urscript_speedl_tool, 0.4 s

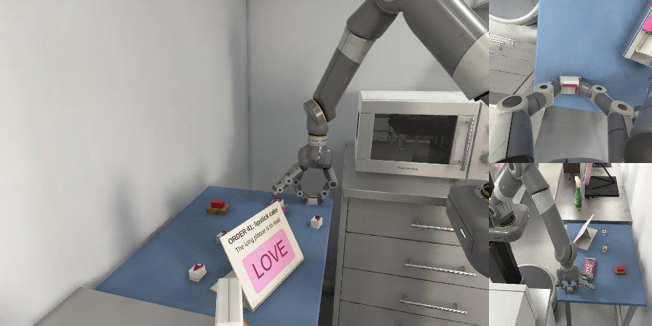R 214 424 984, -3 100 1, -99 -3 13, 25, tips 0 -27 175, 30 120 160, 0 21 177, -30 121 160. Base. Camera 454, -1 30 95, 100 2 0

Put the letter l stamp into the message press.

speedl(in_tool([0.001, 0.002, -0.035, 0.00, 0.00, 0.01]), a=5)
rq_move(240)
set_thumb([0.000, 0.017, -0.008])
set_index([0.000, -0.025, 0.016])
set_middle([0.000, -0.025, -0.013])
set_ring([0.000, -0.025, 0.019])
set_base([0.000, 0.000, 0.000])
